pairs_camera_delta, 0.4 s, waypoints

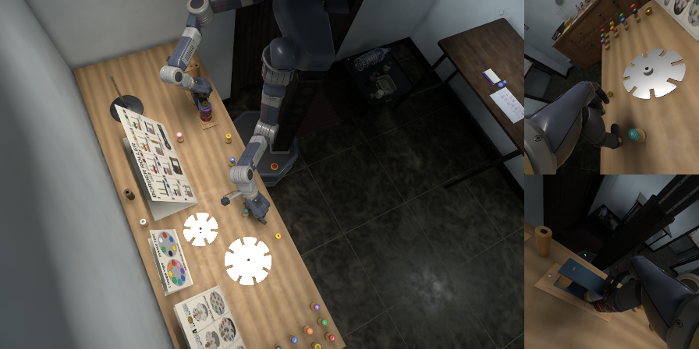R -276 -360 1448, -13 35 93, 89 -37 26, 16, tips 15 31 124, 24 62 125, 6 63 126, -10 40 63, -21 40 56. L -32 163 1315, -12 35 93, -68 -71 17, 28, tips 16 -17 107, 16 -77 108, 6 -43 74, -10 -40 66, -21 -39 59. Base. Camera 1393, 13 -35 -93

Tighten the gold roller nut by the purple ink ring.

R: position x=+0 y=-1 z=+0 rotation rx=-3.9 ry=+10.7 rz=+27.7 grip=-15 thumb thumb_x=+1 thumb_y=+12 thumb_z=-4 index index_x=-1 index_y=-4 index_z=-1 middle middle_x=+0 middle_y=-9 middle_z=-3 ring ring_x=+0 ring_y=+0 ring_z=-4 little little_x=+0 little_y=+1 little_z=-3 | L: position x=+0 y=+0 z=+0 grip=-1 thumb thumb_x=+0 thumb_y=+0 thumb_z=+0 index index_x=+0 index_y=+0 index_z=-1 middle middle_x=+0 middle_y=+0 middle_z=+0 ring ring_x=+0 ring_y=+0 ring_z=+0 little little_x=+0 little_y=+1 little_z=+0 | base forward=+0 left=+0 turn_left=+0.0
